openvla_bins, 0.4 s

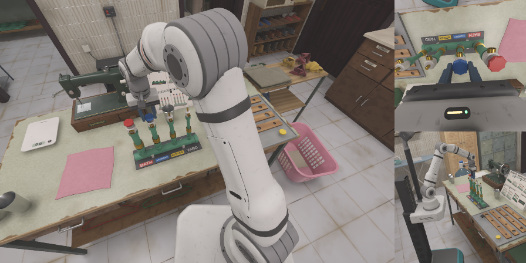R -200 -61 711, 0 62 79, -94 28 -22, 37. Camera 805, 0 -62 -78

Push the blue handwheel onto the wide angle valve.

128 128 127 128 128 128 112
